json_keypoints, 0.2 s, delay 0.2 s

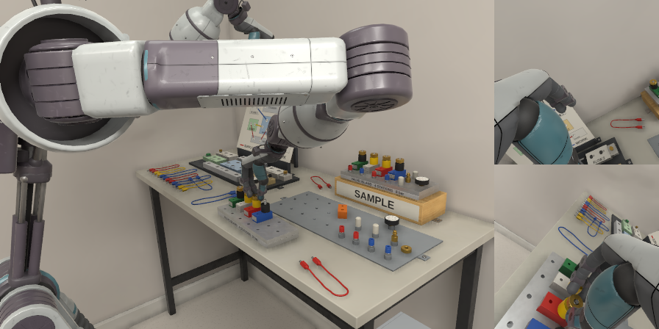R 554 -10 947, 1 6 -100, 7 100 6, 18, tips 19 38 153, 34 76 153, 9 76 155. L 752 159 1326, 0 0 -100, -100 0 0, 119, tips 22 14 152, 30 -130 154, 6 -130 154. Camera -126 -869 1372, 58 76 -29, 78 -62 -7
{"right": {"points": [553.0, -17.7, 1066.7, 552.9, -28.9, 945.7, 555.5, 8.8, 948.2], "thumb": [19.4, 37.6, 152.7], "index": [33.5, 75.7, 153.4], "middle": [8.6, 75.9, 154.6]}, "left": {"points": [751.2, 159.5, 1445.8, 682.3, 159.4, 1325.5, 821.3, 158.9, 1326.2], "thumb": [21.5, 13.6, 151.9], "index": [29.9, -129.6, 153.6], "middle": [5.8, -130.1, 154.5]}}

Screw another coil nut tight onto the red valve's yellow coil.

{"right": {"points": [559.3, -16.3, 1066.5, 565.0, -28.3, 945.4, 545.9, 9.5, 948.1], "thumb": [19.5, 35.6, 152.5], "index": [33.5, 77.7, 153.4], "middle": [8.6, 78.3, 154.4]}, "left": {"points": [751.7, 159.1, 1445.4, 682.7, 159.1, 1325.2, 821.7, 158.6, 1325.7]}}
